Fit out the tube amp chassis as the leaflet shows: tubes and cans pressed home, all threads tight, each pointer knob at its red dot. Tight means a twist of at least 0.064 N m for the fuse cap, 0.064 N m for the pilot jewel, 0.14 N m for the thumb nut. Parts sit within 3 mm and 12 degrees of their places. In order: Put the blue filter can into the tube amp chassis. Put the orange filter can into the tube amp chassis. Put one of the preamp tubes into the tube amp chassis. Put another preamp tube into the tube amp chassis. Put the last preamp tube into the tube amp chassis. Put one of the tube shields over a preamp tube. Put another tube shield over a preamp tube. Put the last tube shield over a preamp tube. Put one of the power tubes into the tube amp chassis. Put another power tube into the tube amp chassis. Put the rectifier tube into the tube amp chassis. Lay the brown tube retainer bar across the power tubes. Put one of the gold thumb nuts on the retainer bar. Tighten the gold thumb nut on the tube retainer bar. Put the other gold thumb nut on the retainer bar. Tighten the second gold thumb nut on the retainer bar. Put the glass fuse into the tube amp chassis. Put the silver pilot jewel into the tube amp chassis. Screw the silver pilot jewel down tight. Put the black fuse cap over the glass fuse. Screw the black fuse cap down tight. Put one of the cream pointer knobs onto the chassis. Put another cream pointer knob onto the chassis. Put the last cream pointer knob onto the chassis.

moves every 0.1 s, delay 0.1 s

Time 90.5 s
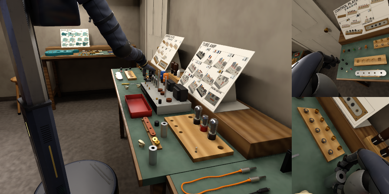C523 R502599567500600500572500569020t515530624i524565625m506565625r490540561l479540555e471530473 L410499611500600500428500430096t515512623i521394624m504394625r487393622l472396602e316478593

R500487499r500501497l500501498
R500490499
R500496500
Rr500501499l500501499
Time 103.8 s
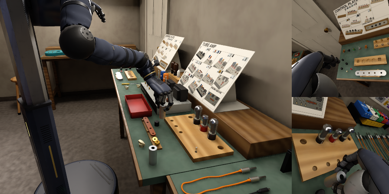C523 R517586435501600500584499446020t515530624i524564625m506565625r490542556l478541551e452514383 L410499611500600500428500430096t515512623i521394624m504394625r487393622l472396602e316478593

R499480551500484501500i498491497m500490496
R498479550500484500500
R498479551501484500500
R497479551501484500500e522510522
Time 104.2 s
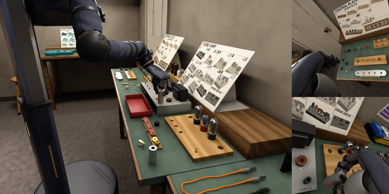C523 R516577457500600500594499467020t515530624i523564625m506565625r490543556l478541551e460518390 L410499611500600500428500430096t515512623i521394624m504394625r487393622l472396602e316478593

R497479551500484500500
R498478551500483501500
R499478551501483501500
R499478552501484500500
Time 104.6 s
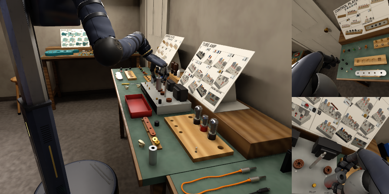C523 R515568479500600500600500491020t515530624i523564625m506565625r490543556l478541551e469523401 L410499611500600500428500430096t515512623i521394624m504394625r487393622l472396602e316478593

R498478551500484500500
R498478551500484500500
R499478551501484500500e520503538
R499479551501484500500e520500539
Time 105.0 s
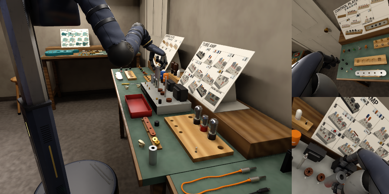C523 R515559501500600499599500515020t515530624i523564625m506565625r490543556l478541551e477527417 L410499611500600500428500430096t515512623i521394624m504394625r487393622l472396602e316478593

R499479551500484500500
R499479551500484501500
R499479551501484501500
R498484550501484500500
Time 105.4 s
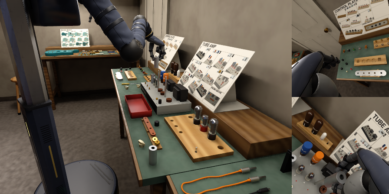C523 R514550523500600499593501538020t515530624i523564625m506565625r490543556l478541551e485527435 L410499611500600500428500430096t515512623i521394624m504394625r487393622l472396602e316478593

R498501544501486500500t500518494
R498519536501489500500
R499534520501493500500
R500541507
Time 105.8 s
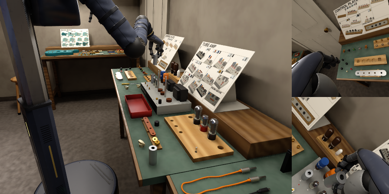C523 R513552541499600499584501555020t514530624i523564625m506565625r490543556l478541551e487526449 L410499611500600500428500430096t515512623i521394624m504394625r487393622l472396602e316478593

R500540500
R499532499e493505494
R500519499
hold
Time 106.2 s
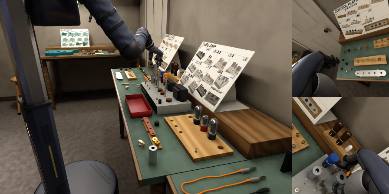C523 R513567542499600500583501556020t514530624i523564625m506565625r490543556l478541551e483529448 L410499611500600500428500430096t515512623i521394624m504394625r487393622l472396602e316478593

hold
hold
R500504499
R500508499
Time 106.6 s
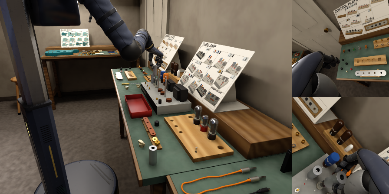C523 R513568542500600500583500556020t514530624i523564625m506565625r490543556l478541551e483529448 L410499611500600500428500430096t515512623i521394624m504394625r487393622l472396602e316478593

R500508499
R500507500
R500508500t502518495i499492498
R500509500
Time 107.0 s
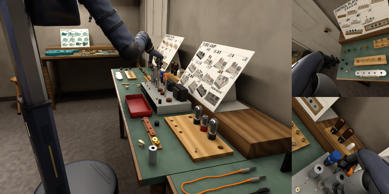C523 R513571541499600500583500556020t514530624i523564625m506565625r490543556l478541551e482529447 L410499611500600500428500430096t515512623i521394624m504394625r487393622l472396602e316478593

R500512499
R500516499
R500518500
R500517500
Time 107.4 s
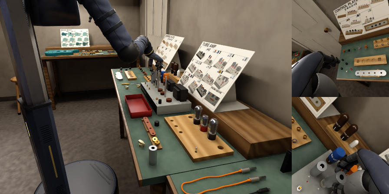C523 R513577541499600500583500556020t515530624i524564625m506565625r490543556l478541551e481530447 L410499611500600500428500430096t515512623i521394624m504394625r487393622l472396602e316478593

R500517500
R500516500
R500510500
R500504500
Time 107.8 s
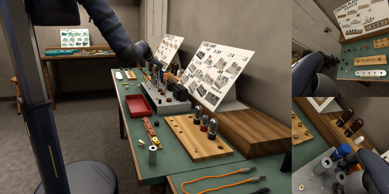C523 R513584541499600500583501556020t515530624i524564625m506565625r490543556l478541551e479531448 L410499611500600500428500430096t515512623i521394624m504394625r487393622l472396602e316478593

R500500500500500499500
hold
hold
R500504499t503520493i498490497m500489495
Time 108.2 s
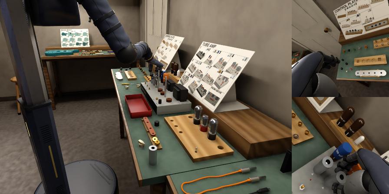C523 R513585542500600500583500556020t515530624i524564625m506565625r490543556l478541551e478532448 L410499611500600500428500430096t515512623i521394624m504394625r487393622l472396602e316478593

R500508499t503522493m500488495
R500506500i498489497
Ri499490497
hold
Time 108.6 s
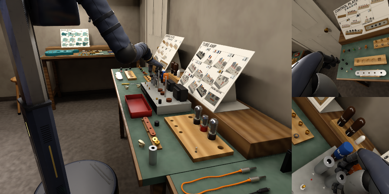C523 R513586542501600501583499556020t515529624i523564625m506564624r490543556l478541551e478532448 L409499611500600500428500430096t515512623i521394624m504394625r487393622l472396602e316478593

hold
R501501499t502523492
R501499499t502518495i499493498m500492497
R501499499t500506499i499497499m500497499
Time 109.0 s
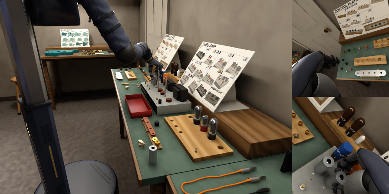C523 R513586542500600500583500556020t515529624i524564625m506564625r490543556l478541551e478532448 L410499611500600500428500430096t515512623i521394624m504394625r487393622l472396602e316478593

Rt500499500i500501500m500501500
Rt500498500i500502500m500502500
Rt500497500i500503500m500503500
Rt500496500i500504500m500504500
Rt500493499i500507500m500506500r500498504l500500503
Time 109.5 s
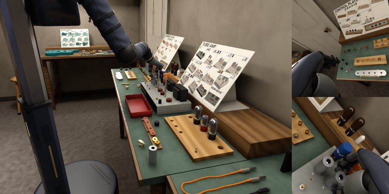C523 R513585541500600500583500556025t515526625i524566625m506566625r490543556l478541551e478532448 L410499611500600500428500430096t515512623i521394624m504394625r487393622l472396602e316478593

Rt500495499i500505500r500499503l500499503
Rr500498507l501498506
Rr500499504l500499503
R500498500l500500503
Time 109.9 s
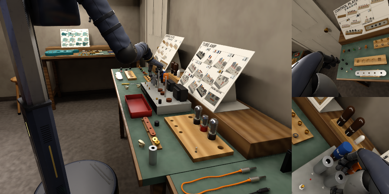C523 R513585541500600500583500556037t515521624i524572625m506572625r490541560l478540554e478532448 L410499611500600500428500430096t515512623i521394624m504394625r487393622l472396602e316478593

R500491500r500500502l500500502
R500483500e507496499
R500480500r500500502
R500482500r500500502l501500501
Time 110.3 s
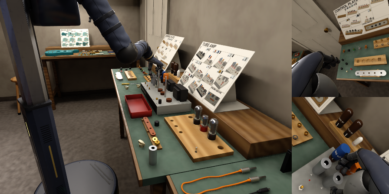C523 R513582541500600500583500556037t515521624i524572625m506572625r490540563l478540558e479531447 L410499611500600500428500430096t515512623i521394624m504394625r487393622l472396602e316478593

R500490500
R500496500r500500502
Rl500499501
hold
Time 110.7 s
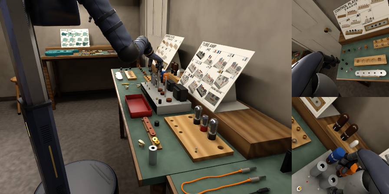C523 R513577541500600500583500556037t515520624i524572625m506572625r490540566l479540559e481530447 L410499611500600500428500430096t515512623i521394624m504394625r487393622l472396602e316478593

hold
Re514491499
R500500501e526482498
R501500500e529478498
Re528477500
